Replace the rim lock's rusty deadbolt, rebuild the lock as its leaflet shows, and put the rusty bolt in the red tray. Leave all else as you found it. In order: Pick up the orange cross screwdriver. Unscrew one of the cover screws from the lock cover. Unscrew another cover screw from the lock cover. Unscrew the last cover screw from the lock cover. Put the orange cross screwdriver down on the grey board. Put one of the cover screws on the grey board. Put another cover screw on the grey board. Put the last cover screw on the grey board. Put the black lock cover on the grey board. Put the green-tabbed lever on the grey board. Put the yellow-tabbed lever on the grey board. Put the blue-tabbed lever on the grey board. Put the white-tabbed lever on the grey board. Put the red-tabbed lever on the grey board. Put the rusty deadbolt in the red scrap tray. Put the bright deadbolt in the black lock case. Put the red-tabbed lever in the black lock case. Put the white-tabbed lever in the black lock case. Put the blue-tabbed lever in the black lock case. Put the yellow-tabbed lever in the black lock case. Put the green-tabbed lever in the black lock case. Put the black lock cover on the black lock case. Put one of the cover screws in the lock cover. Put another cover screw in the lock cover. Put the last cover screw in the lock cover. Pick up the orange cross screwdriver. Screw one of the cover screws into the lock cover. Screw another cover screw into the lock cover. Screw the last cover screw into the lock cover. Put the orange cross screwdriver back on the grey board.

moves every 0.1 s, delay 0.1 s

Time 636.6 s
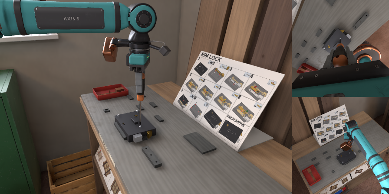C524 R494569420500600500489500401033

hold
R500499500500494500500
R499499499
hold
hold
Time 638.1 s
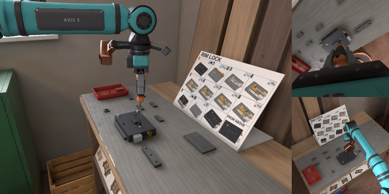C524 R494570420500600500506500400033

R499502500
R499501500500503500500
R499501500500508500500
R499501500500516500500
R499501500500523500500
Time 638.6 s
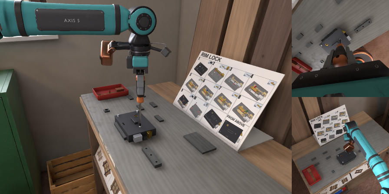C524 R494571420500600500501500400033

R499501500500530500500
R498501500500535500500
R497501501500539499500
R497501499501540499500
R498501500501540500500
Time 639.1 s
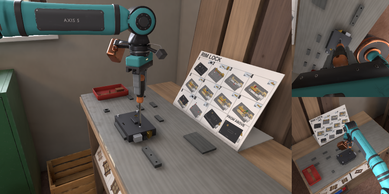C524 R494571420500600499453499412033

R498501500501540500500
R498501501501540500500
R498501501501540500500
R498501501501539500500
R498501502501539500500
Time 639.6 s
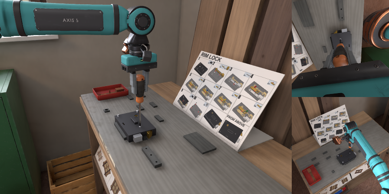C524 R493571420500600499411499454033

R498501502501540500500
R498501500502540500500
R499501500502540500500
R499501501501540500500
R498501501501540500500
